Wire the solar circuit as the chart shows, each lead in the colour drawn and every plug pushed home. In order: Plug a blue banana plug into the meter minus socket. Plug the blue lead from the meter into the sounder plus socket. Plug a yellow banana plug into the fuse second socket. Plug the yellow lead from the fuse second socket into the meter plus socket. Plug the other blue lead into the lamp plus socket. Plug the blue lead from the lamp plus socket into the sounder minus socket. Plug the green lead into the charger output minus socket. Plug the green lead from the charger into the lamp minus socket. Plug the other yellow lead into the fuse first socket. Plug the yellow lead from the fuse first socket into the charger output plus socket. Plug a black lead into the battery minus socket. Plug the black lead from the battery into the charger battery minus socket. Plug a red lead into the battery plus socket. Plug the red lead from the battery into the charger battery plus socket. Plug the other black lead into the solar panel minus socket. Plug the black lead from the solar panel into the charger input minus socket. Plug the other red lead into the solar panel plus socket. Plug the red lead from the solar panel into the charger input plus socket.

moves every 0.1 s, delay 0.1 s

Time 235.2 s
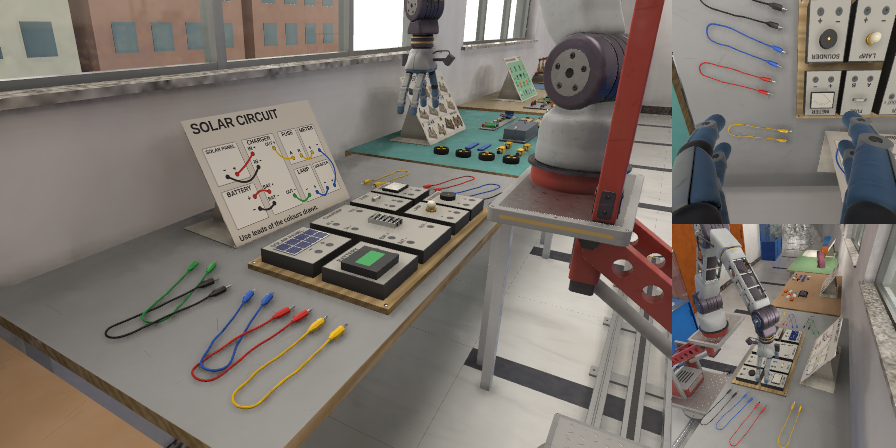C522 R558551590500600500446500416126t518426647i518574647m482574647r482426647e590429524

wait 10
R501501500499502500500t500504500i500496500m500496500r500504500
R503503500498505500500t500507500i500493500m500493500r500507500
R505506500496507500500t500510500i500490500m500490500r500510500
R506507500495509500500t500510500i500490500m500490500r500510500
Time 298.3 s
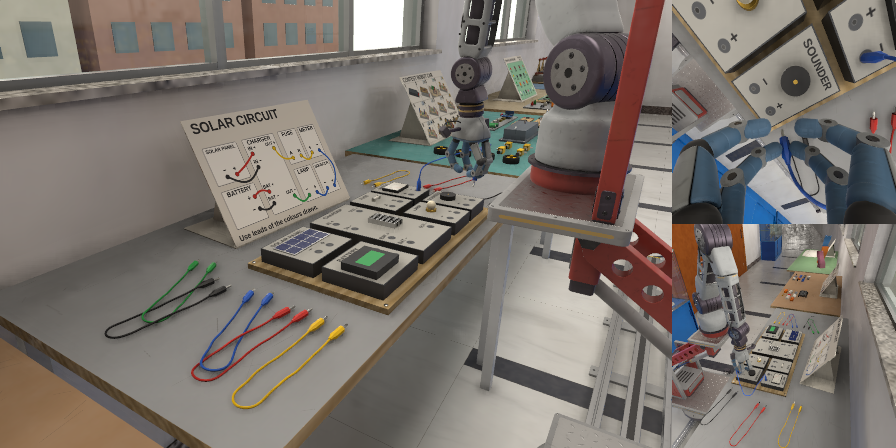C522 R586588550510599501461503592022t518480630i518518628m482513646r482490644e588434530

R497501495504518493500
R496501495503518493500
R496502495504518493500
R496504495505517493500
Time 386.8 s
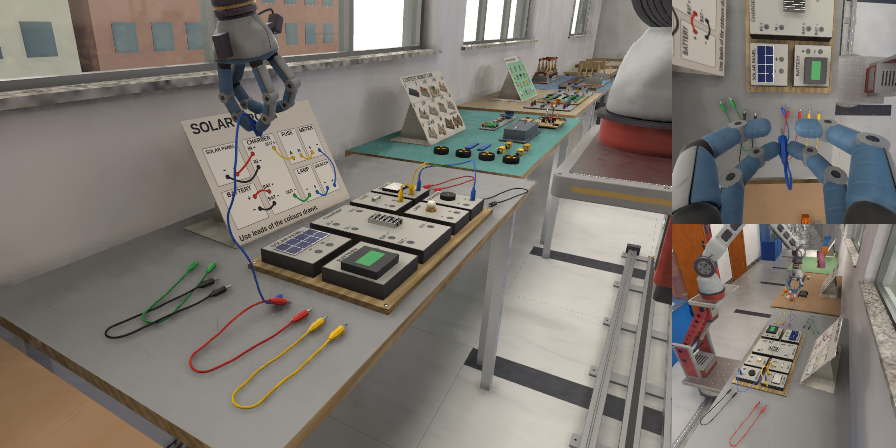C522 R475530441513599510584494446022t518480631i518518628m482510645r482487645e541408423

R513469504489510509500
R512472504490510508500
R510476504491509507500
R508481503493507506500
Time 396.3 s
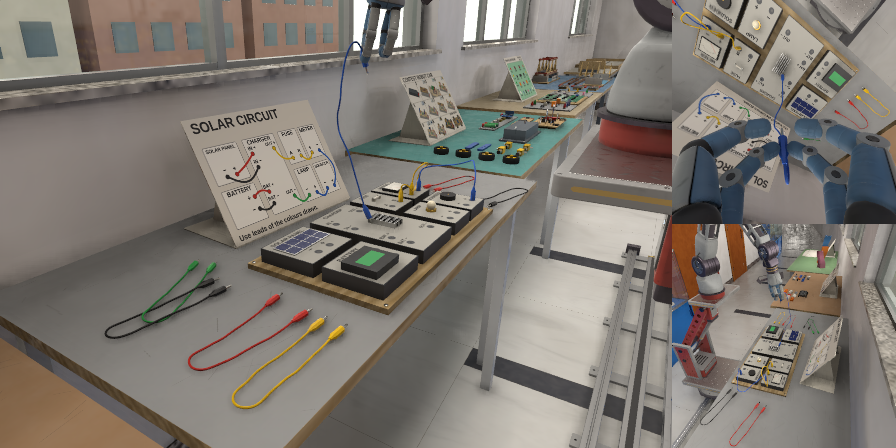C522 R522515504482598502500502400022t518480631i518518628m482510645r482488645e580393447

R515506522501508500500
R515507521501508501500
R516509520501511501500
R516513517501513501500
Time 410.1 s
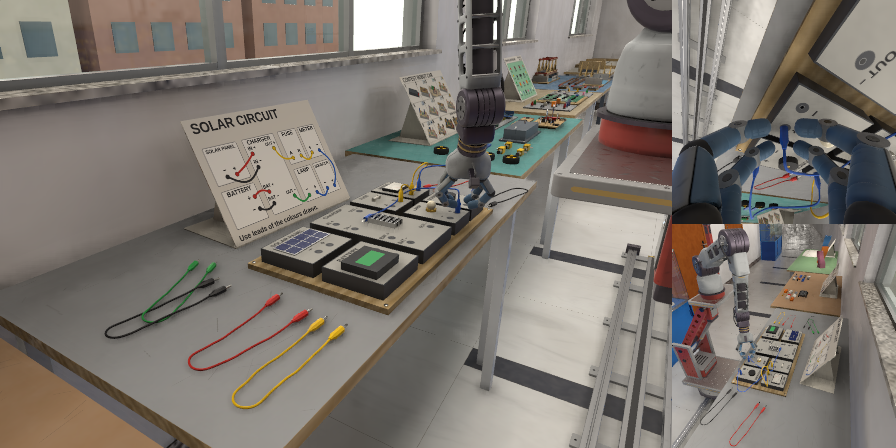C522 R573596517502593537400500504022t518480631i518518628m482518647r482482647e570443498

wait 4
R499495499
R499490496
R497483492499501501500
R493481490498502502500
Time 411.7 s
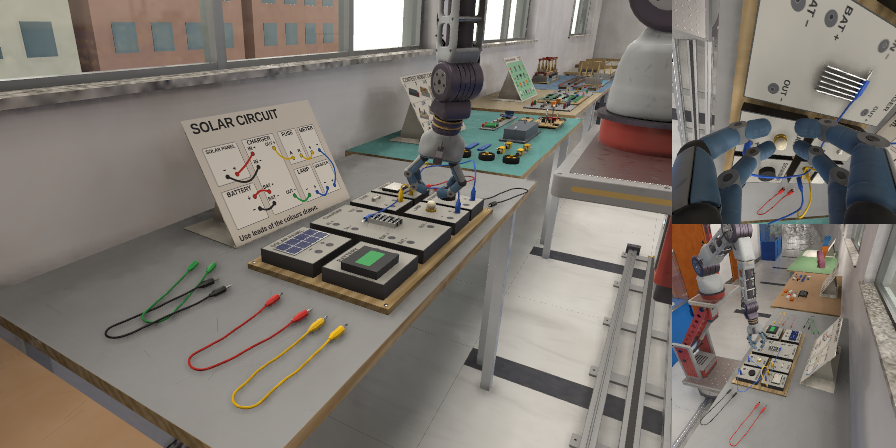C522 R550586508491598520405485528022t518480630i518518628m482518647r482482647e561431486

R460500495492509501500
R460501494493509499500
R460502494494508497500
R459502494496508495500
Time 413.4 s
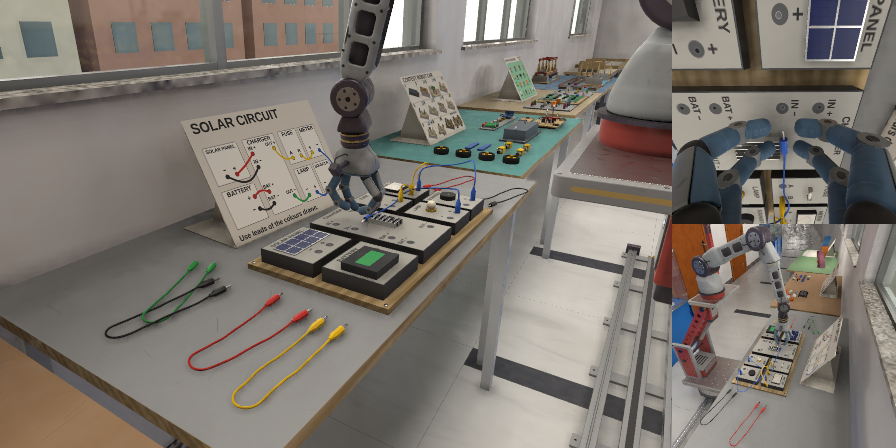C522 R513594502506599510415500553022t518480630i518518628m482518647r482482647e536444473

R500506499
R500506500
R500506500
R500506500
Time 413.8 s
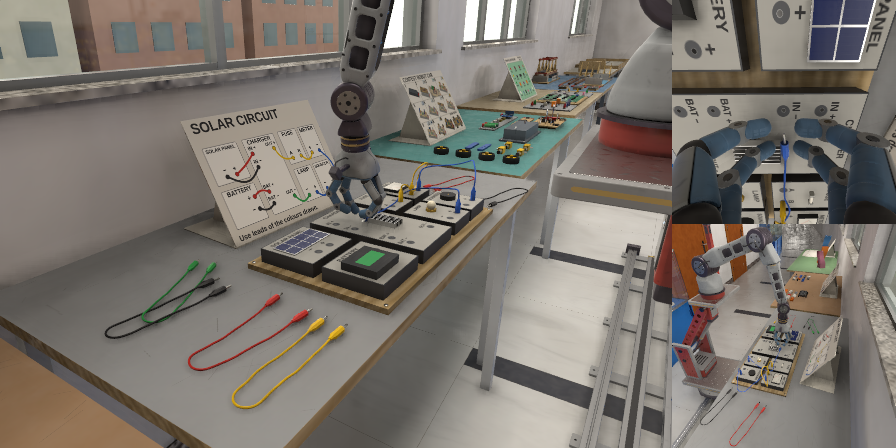C522 R514596501506599510415500553022t518480630i518518628m482518647r482482647e536446473

R500506500
R500506500
R500506500
R500505500
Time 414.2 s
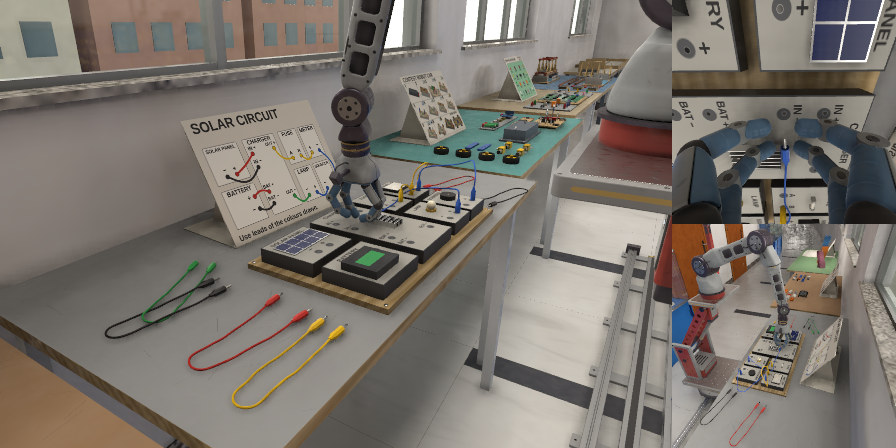C522 R514599501506599510415500553022t518480630i518518628m482518647r482482647e535448474

R500504500
hold
R500502500
hold
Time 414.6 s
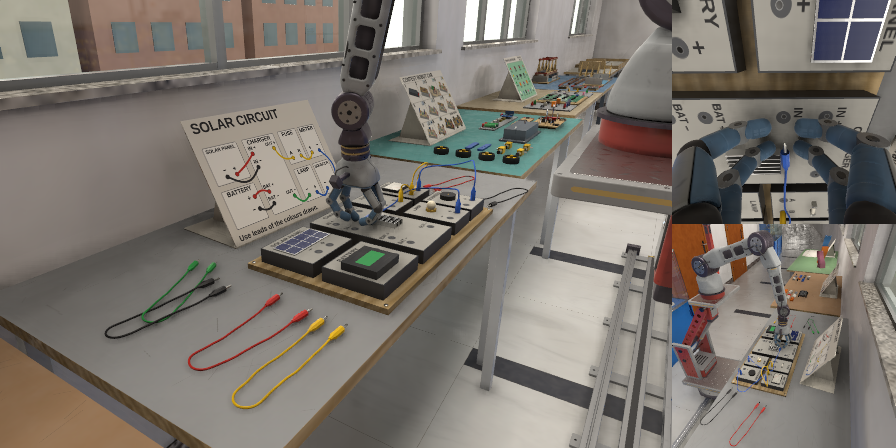C522 R514600501506599510416500553022t518480630i518518628m482518647r482482647e535449474

R501502500
R500500500
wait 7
R501501500
hold
hold
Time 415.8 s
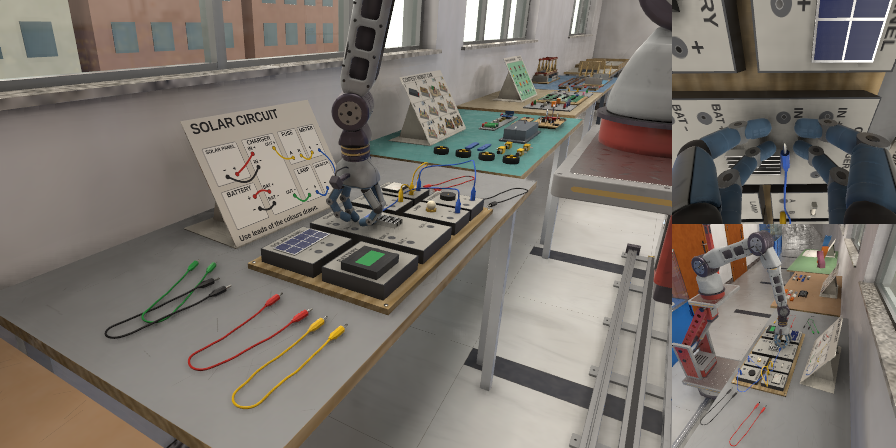C522 R514600501506599510415500553022t518480630i518518628m482518647r482482647e535449474

hold
Rm500499499
Rr500499500
hold
Rr500498500
Rm500501501r500497501
Rm500489498r500505501
Rr500511498
Rm500489497
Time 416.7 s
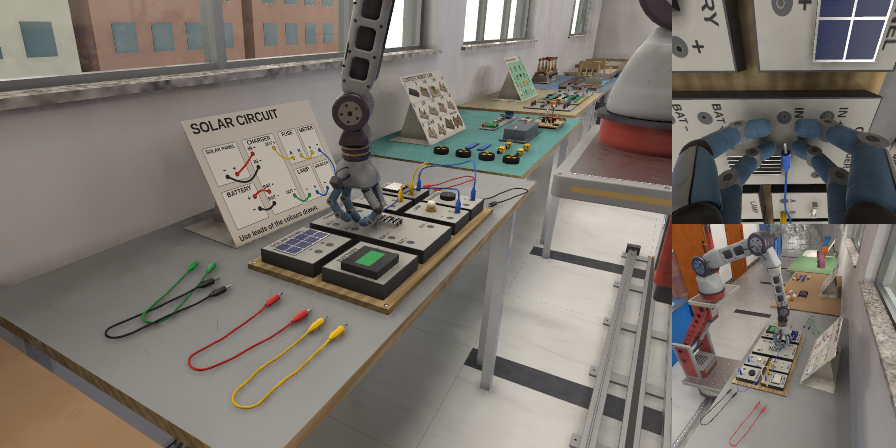C522 R514600501506599510416500554022t518480630i518518628m482510645r482485647e535449474

R499501500m500491498
Rm500494499
Rm500492498r500504499
Rm500491497r500505499
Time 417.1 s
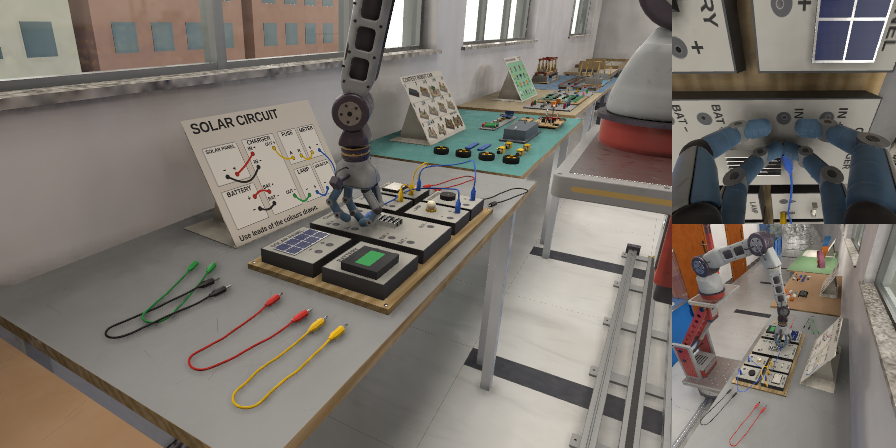C522 R514600501506599510415500553022t518480630i518518628m482504644r482492645e535449474

Rm500491496r500505499
Rm500491495
hold
Rm500493495
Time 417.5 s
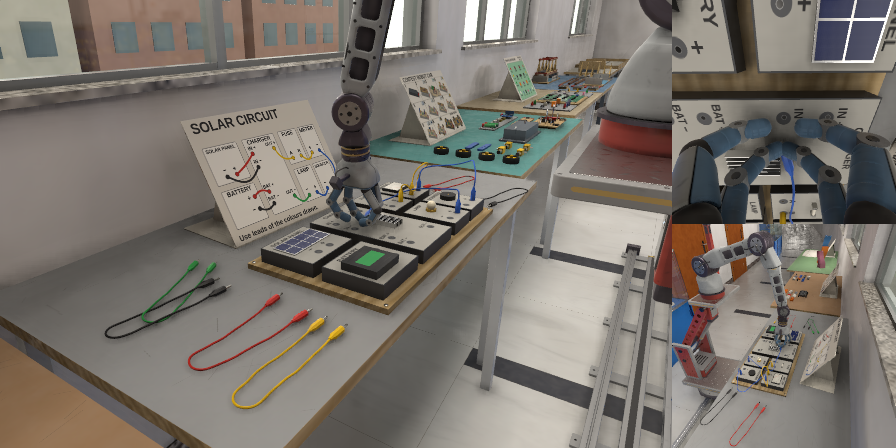C522 R514600501506599510415500553022t518480631i518518628m482503644r482493645e535449474

Rm500494495
hold
hold
hold
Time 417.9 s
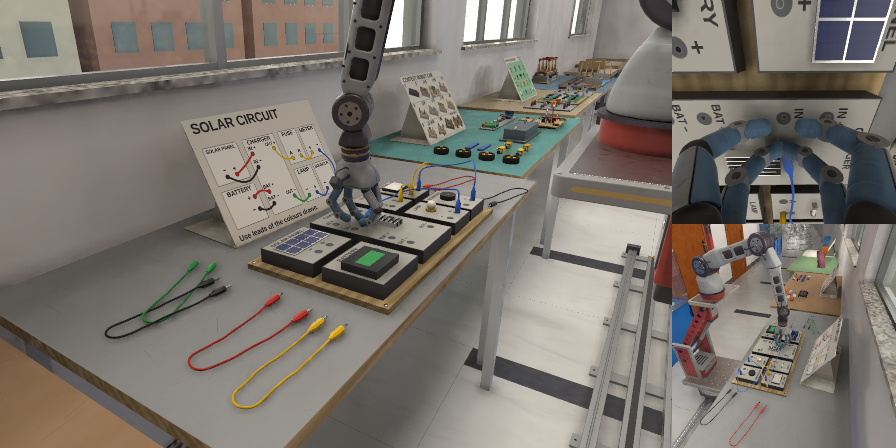C522 R514600501506599510415500553022t518480631i518518628m482504643r482494645e535449474

R498500500
R496500499
R492499500
R490499500m500499501
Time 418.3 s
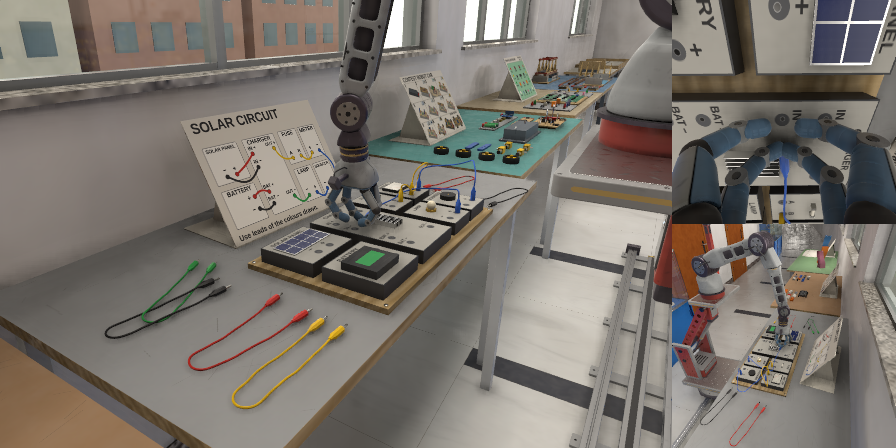C522 R512600501506599510415500553022t518480631i518518628m482502642r482493645e534449474

R488500501500501500500m500500501
R503500500500500500500
hold
hold
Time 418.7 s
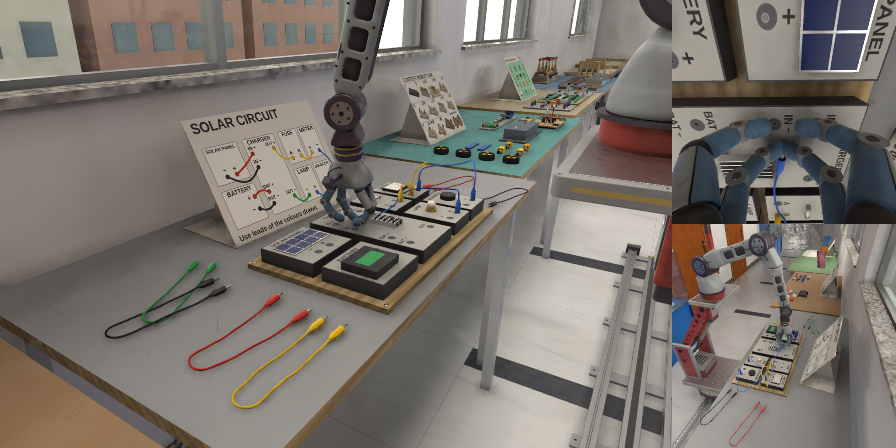C522 R512600501506599510416500553022t518480631i518518628m482504644r482494645e534449473

hold
hold
hold
hold
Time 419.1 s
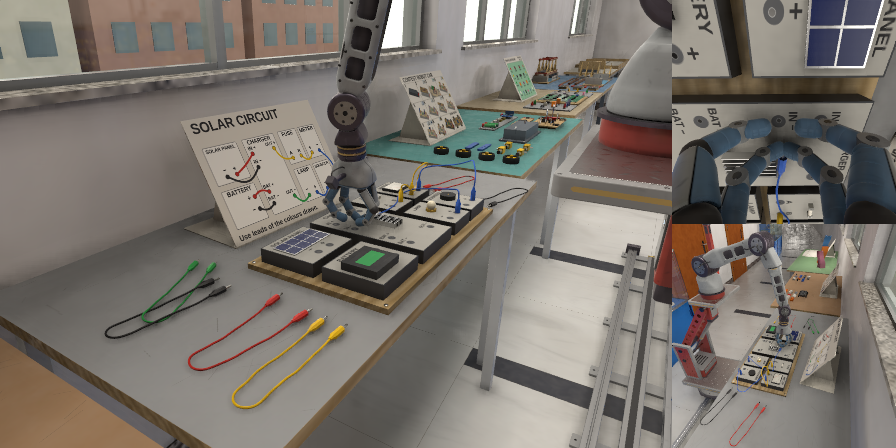C522 R512600501506599510415500553022t518480631i518518628m482504644r482494645e534449473

hold
R500497500
R501495501
R502493503
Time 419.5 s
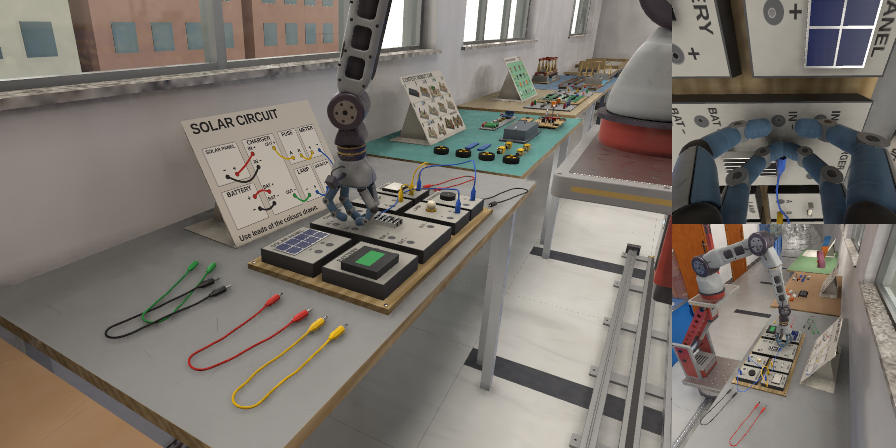C522 R512599501506599510416500554022t518480631i518518628m482504644r482494645e534449473

R504492506
R507493508
R510496509
R510500509
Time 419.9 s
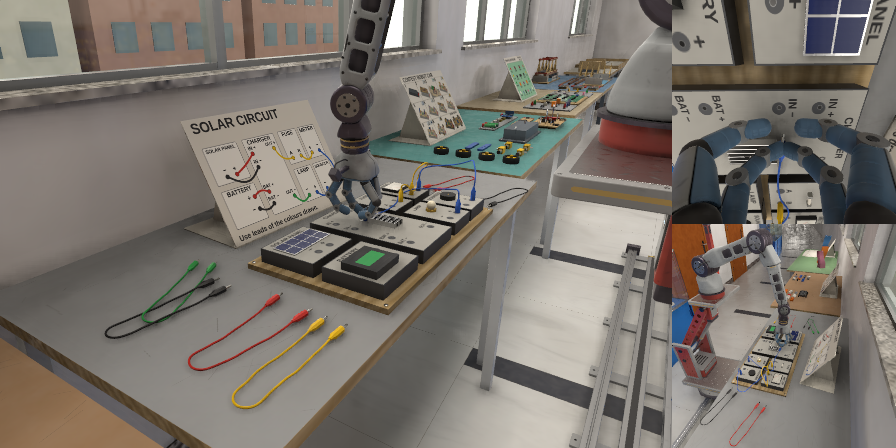C522 R514597504506599510416500553022t518480631i518518628m482504644r482494645e537446475

R509501509
R506501507
R504501505
hold
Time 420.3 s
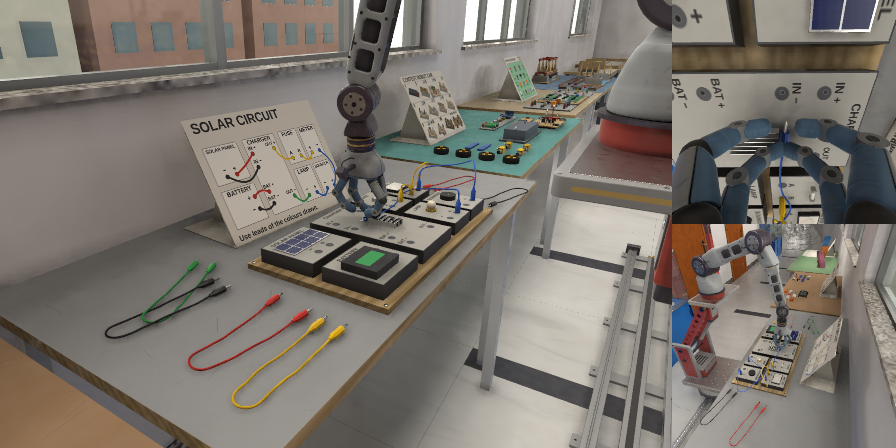C522 R517597507506599510416500553022t518480631i518518628m482504644r482494645e539447477

hold
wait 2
R500501500
R499502500
R499502501
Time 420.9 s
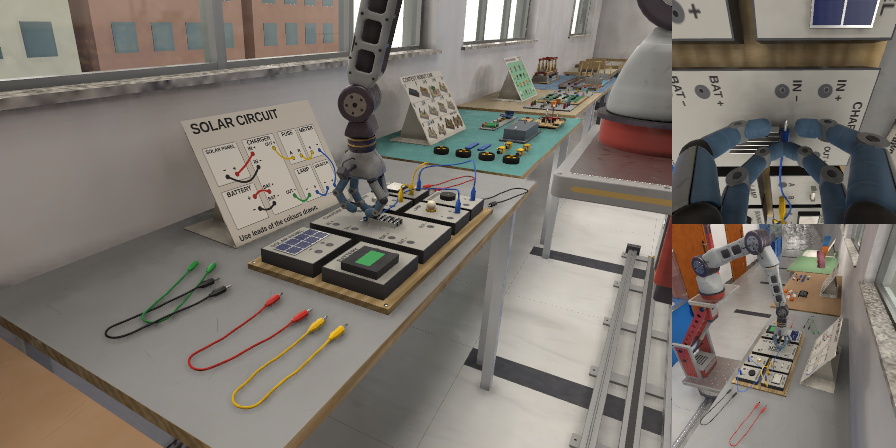C522 R517597507506599510416500554022t518480631i518518628m482504644r482494645e539447477

R500502501
hold
R500501500
R499502500
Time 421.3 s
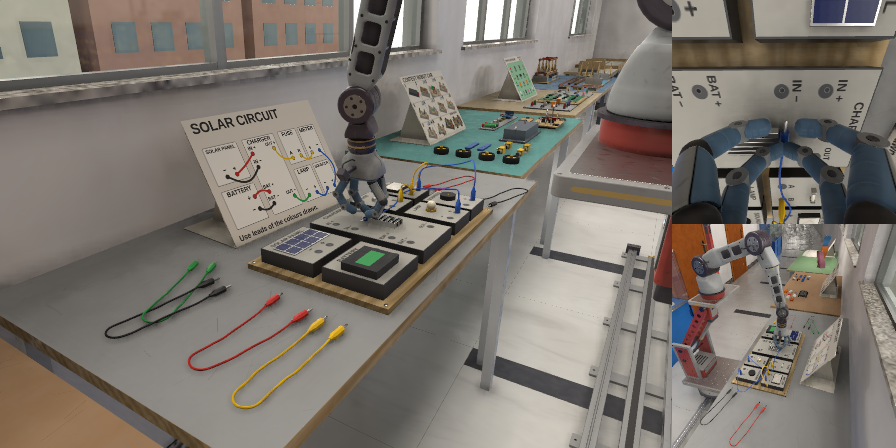C522 R517598508506599510416500554022t518480631i518518628m482504644r482494645e538448478

hold
R500500500
hold
hold
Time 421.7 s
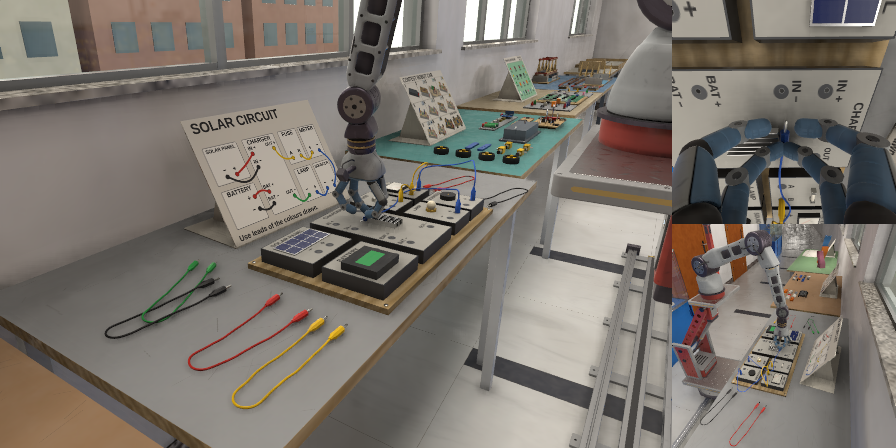C522 R517598508506599510415500553022t518480631i518518628m482504644r482494645e538448478

hold
hold
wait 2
R500501500
R500502500
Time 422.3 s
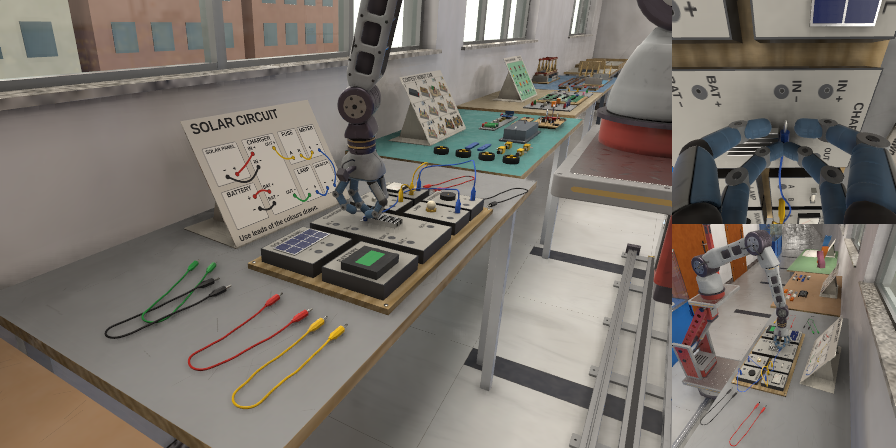C522 R517598508506599510416500554022t518480631i518518628m482504644r482494645e538448478

R500503500
hold
Rm500497499
Rm500496498
Rm500494498
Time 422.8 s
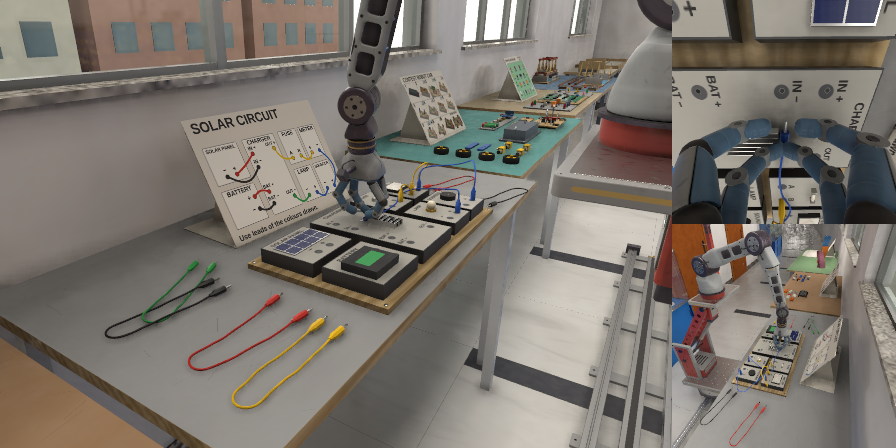C522 R517598508506599510415500553022t518480631i518518628m482504643r482494645e538448478

Rm500493497
Rm500497499
hold
Rm500499500
hold
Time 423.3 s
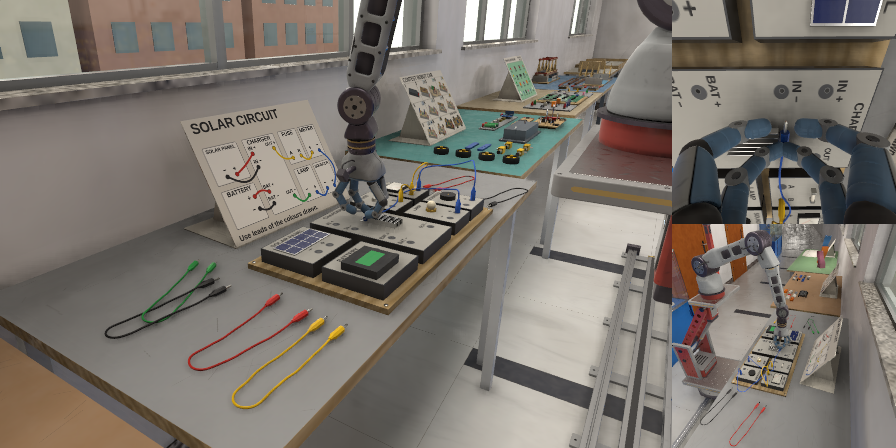C522 R517598508506599510415500553022t518480631i518518628m482503643r482494644e538448478

R499502500
R497502500
R495502500
R492502500
R491502500
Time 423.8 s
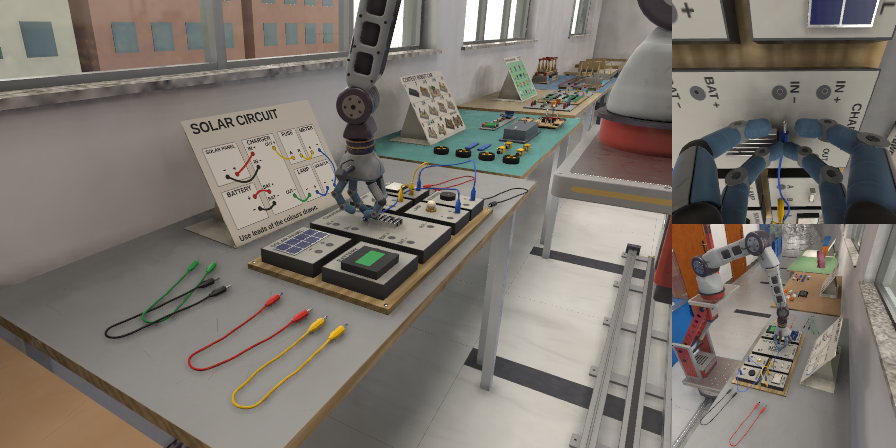C522 R516598508506599511416500554022t518480631i518518628m482504644r482495644e538448477

R491502501m500498499
R491502501
R491501500
R491501500
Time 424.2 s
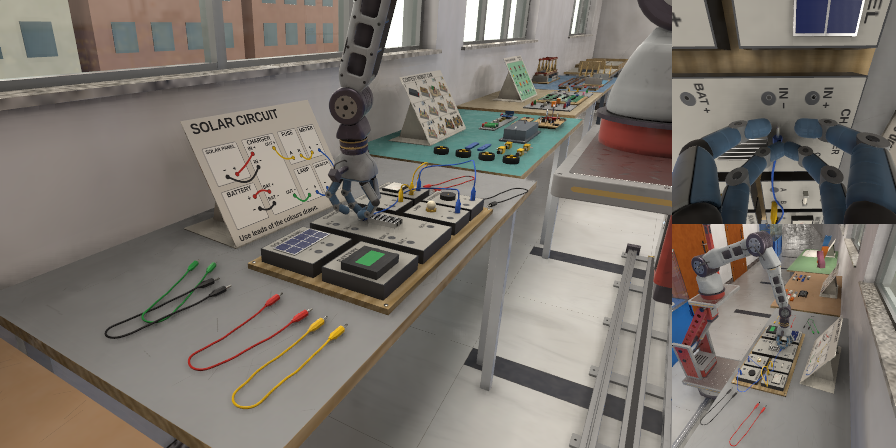C522 R512599508506599510416500553022t518480631i518518628m482505644r482495645e536450476

R491501501
R491502501
R491502501
R491501501
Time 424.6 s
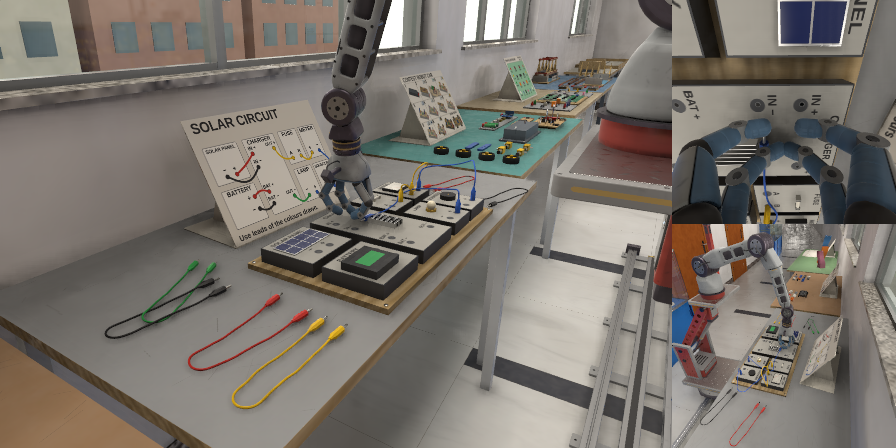C522 R509599508506599510415500553022t518480631i518518628m482505644r482495645e535451476

R490501501
R491501501
R491502501
R492502501
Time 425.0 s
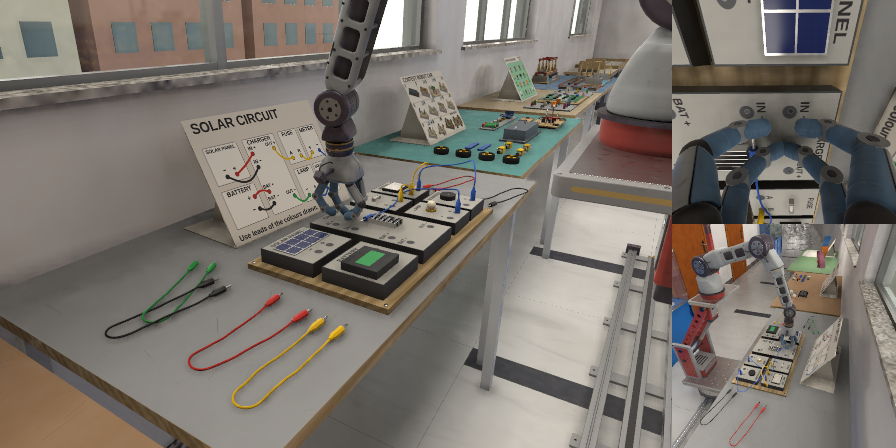C522 R505599509506599510416500553022t518480631i518518628m482505644r482495645e533453475

R494502500
R496501501
hold
hold
